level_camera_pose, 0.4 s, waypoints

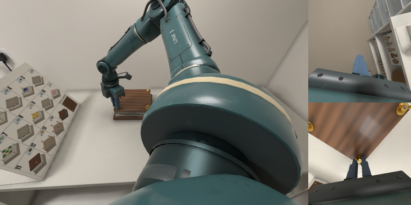R -185 439 500, -1 100 0, 77 0 -64, 12. L -468 318 -138, -33 93 17, 44 0 90, 0. Base. Head -64 40. Camera 521, 0 64 77, 100 0 0
R454610375499600500577500436012 L383579216467593517544500590000 B500500500 E500500

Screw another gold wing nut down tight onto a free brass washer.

R454610375500600500539500408009 L383580216
